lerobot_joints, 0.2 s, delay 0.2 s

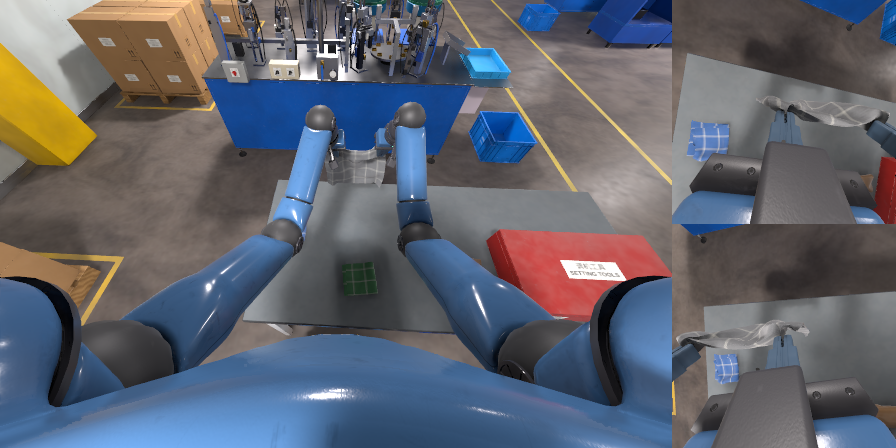R joints -3 42 81 7 -95 1, 741 -160 1140, 46 14 -87, 9 -99 -11, 2. L joints -18 46 74 0 -89 17, 739 3 1137, 48 -16 -86, -6 -99 15, 2. Torso joints 771. Base. Head 0 58. Camera 99 0 1682, 53 0 -85, 0 -100 0
{"right_j1.pos": -2.5, "right_j2.pos": 42.5, "right_j3.pos": 80.9, "right_j4.pos": 6.8, "right_j5.pos": -95.0, "right_j6.pos": 1.3, "right_grip.pos": 2, "left_j1.pos": -17.8, "left_j2.pos": 45.7, "left_j3.pos": 73.6, "left_j4.pos": 0.4, "left_j5.pos": -89.1, "left_j6.pos": 16.8, "left_grip.pos": 2, "t1.pos": 770.6, "forward.pos": 0.0, "left.pos": 0.0, "turn_left.pos": 0.0, "pan.pos": -0.1, "tilt.pos": 58.0}

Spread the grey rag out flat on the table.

{"right_j1.pos": -1.8, "right_j2.pos": 47.1, "right_j3.pos": 71.6, "right_j4.pos": 7.0, "right_j5.pos": -86.8, "right_j6.pos": 2.6, "right_grip.pos": 0, "left_j1.pos": -17.1, "left_j2.pos": 52.7, "left_j3.pos": 59.6, "left_j4.pos": 0.6, "left_j5.pos": -79.4, "left_j6.pos": 13.0, "left_grip.pos": 1, "t1.pos": 770.6, "forward.pos": 0.1, "left.pos": 0.2, "turn_left.pos": 0.0, "pan.pos": 0.0, "tilt.pos": 58.0}
